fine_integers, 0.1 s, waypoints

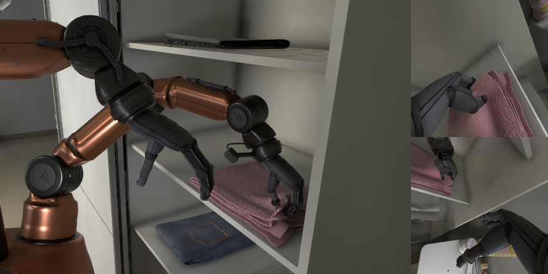R 447 -118 1163, 0 0 -100, 100 0 0, 81, tips 13 -10 103, 18 89 104, 3 90 105, -11 90 102. L 622 93 1025, -3 4 -100, -93 36 4, 3, tips 14 -36 101, 19 -51 105, 4 -51 104, -10 -51 102. Camera 567 -532 1373, -17 94 -30, 98 19 3
44659,-11817,116258,-22209,-22216,8,8060,1253,-1035,10329,1775,8899,10427,331,8962,10528,-1055,8990,10218,62223,9297,102517,17728,-25886,-808,283,1384,-3579,10126,1917,-5127,10466,368,-5115,10424,-1021,-5072,10233

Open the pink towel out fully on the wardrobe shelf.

44622,-11755,116276,-22208,-22213,-4,8060,1251,-1032,10330,1776,8897,10428,329,8961,10529,-1056,8988,10219,62304,9308,103879,17927,-25895,-899,0,1590,-5687,9022,1711,-3478,9761,392,-4346,10114,-966,-4525,10012
